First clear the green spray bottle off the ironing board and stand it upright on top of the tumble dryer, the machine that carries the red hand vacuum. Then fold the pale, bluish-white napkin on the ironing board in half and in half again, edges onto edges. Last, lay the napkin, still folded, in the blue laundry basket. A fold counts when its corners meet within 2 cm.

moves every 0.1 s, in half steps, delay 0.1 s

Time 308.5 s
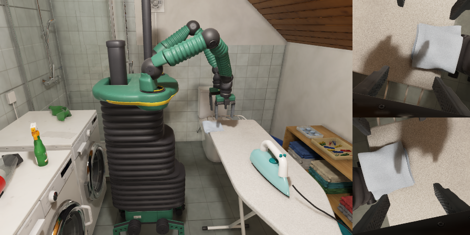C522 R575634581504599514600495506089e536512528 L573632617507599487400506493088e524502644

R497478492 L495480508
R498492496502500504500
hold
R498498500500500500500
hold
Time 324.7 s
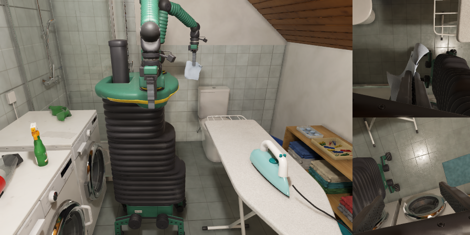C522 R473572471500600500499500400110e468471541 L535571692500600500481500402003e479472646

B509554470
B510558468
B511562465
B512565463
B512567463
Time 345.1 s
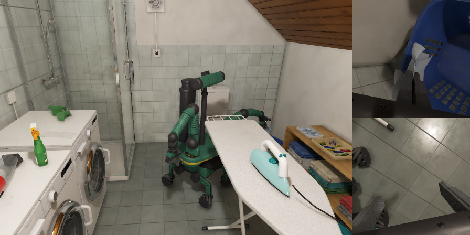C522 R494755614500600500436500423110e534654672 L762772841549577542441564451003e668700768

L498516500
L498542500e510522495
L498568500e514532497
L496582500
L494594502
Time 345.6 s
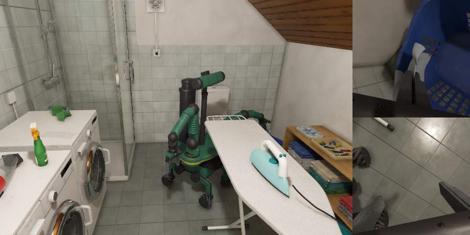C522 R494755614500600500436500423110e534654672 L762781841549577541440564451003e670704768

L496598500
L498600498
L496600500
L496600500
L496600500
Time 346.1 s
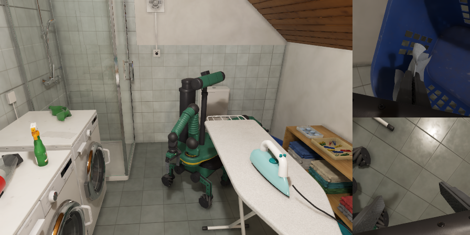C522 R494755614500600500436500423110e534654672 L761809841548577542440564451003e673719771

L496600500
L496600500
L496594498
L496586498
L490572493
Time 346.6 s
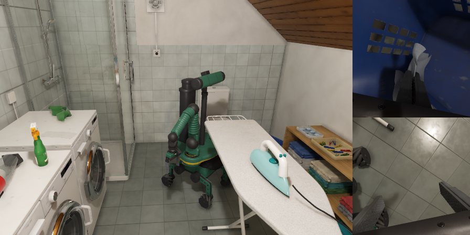C522 R494755614500600500436500423110e534654672 L760837841548577542440564451003e672743775

L483560485
L474542478500500500500
L462532469498500502500
L455524463496500504500
L453522460495500508500
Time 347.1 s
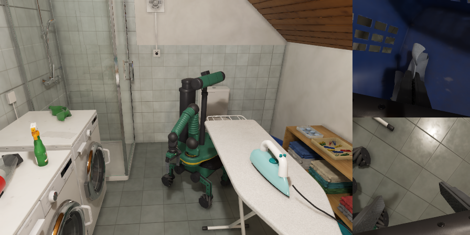C522 R494755614500600500436500423110e534654672 L754853837548577541440564451003e671751774

L453524460495500508500
L455528463493500508500
L457532463493500508500
L457536465493500510500
L457536465493500510500
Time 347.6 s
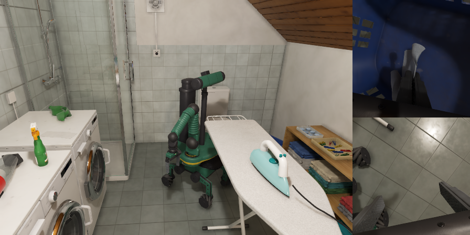C522 R494755614500600500436500423110e534654672 L742861826543582537437557448003e673744772

L458532467491500507500
L462528469493500508500
L464524471493500508500
L468518476496500506500
L475512480496500504500
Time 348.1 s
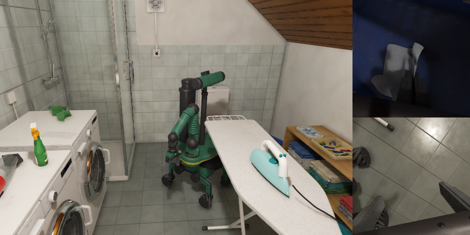C522 R494755614500600500436500423110e534654672 L731871817537587532432549445003e673744772

L487506487
L494500496
hold
hold
hold
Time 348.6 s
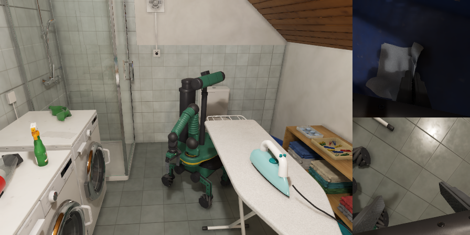C522 R494755614500600500436500423110e534654672 L728873815535588531432547444003e673744772

hold
hold
hold
L500496500
hold
hold
L500496500500500500510
L500496500500500500509
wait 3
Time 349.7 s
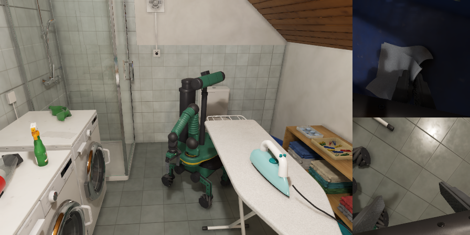C522 R494755614500600500436500423110e534654672 L728873814535588531432547444012e673744772

hold
L498498500498500504510
L494500496491500511500
L492500493487500517518
L491498491485500517500e500506496
L491496491485500517511
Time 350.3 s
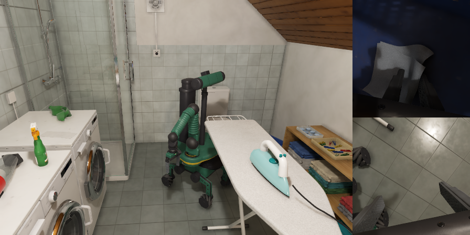C522 R494755614500600500436500423110e534654672 L727873814529592526428538442033e673744772

L493494491487500515500
L491492491489500513510
L489494491491500509500
L492494495496500506504
L494494496
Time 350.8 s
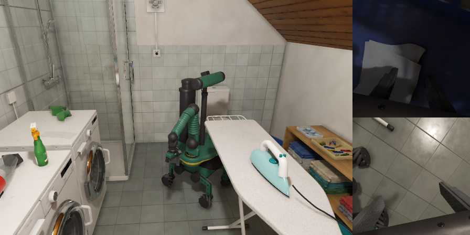C522 R494755614500600500436500423110e534654672 L724873811516598515424522438054e673746772

L496484496
L498468498
L500454500
L502450502
L502448504500500500503
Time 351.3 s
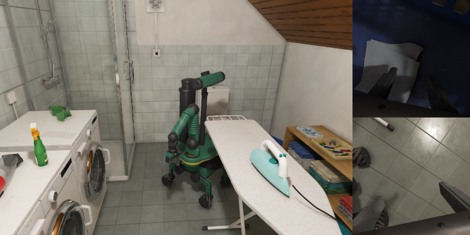C522 R494755614500600500436500423110e534654672 L723868811515598515424521438058e674740771

L504448506
L507442513498500502511
L513432519
L520422528498500502513
L524418532
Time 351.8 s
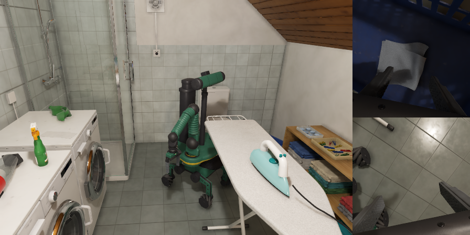C522 R494755614500600500436500423110e534654672 L725853813515598514424520438072e674728772

L524420532498500504511
L520426530
L516438525500500502504
L513452519
L507470511
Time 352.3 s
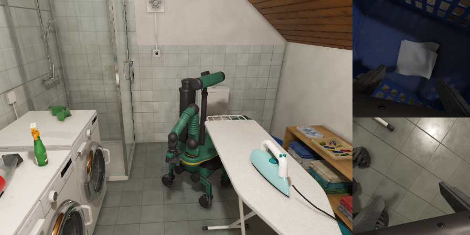C522 R494755614500600500436500423110e534654672 L731832822513598513424518438100e672719775

L504486504
hold
hold
hold
L496474498498500502503
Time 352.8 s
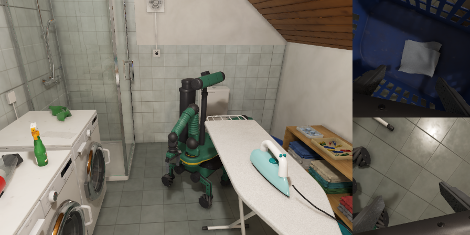C522 R494755614500600500436500423110e534654672 L732830823512598513424518438100e672719775

L496448498498500502506e497468490
L494420496498500502500e493450483
L492406493498500502504
L489394489498500502500
L485390485498500504500
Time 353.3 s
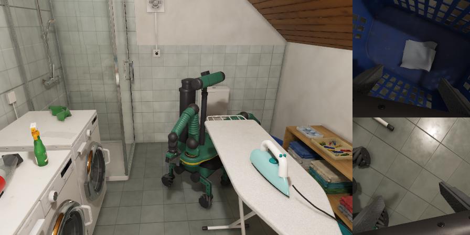C522 R494755614500600500436500423110e534654672 L730810821511599511423516438110e669705771

L480388478
L476392472
L476400470
L476412472
L480434478
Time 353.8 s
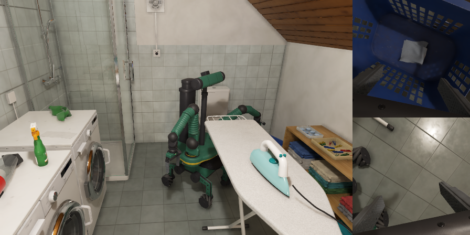C522 R494755614500600500436500423110e534654672 L725786815511599510423515438110e662689765

L485454483
L491476491
hold
hold
L500496500
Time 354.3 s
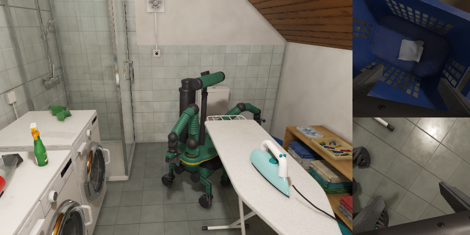C522 R494755614500600500436500423110e534654672 L723778812510599510423514438110e657682762

L500496500
hold
hold
hold
hold
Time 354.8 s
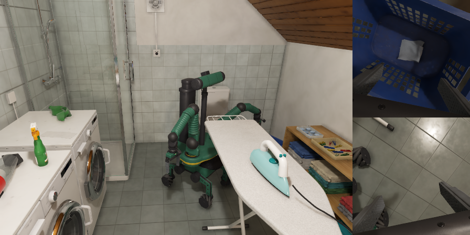C522 R494755614500600500436500423110e534654672 L723778812510599510423514438110e658682762

hold
hold
hold
hold
hold
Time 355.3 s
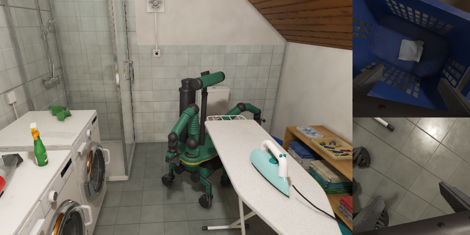C522 R494755614500600500436500423110e534654672 L723778812510599510423514438110e658682762

done
